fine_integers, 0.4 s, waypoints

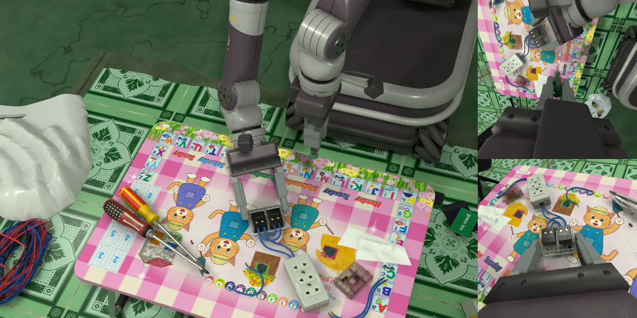R 616 -98 276, 64 42 -65, 55 -84 -1, 67. L 548 -20 443, 6 -3 -100, -100 7 -6, 18. Camera 1347 201 1429, -56 -26 -78, -34 94 -7
61553,-9802,27616,-25416,-7515,-11701,6702,54822,-1985,44272,-21260,22752,-923,1794

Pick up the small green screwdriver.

60911,-9379,27601,-25386,-7563,-11688,5467,54822,-1994,44277,-21259,22753,-922,21
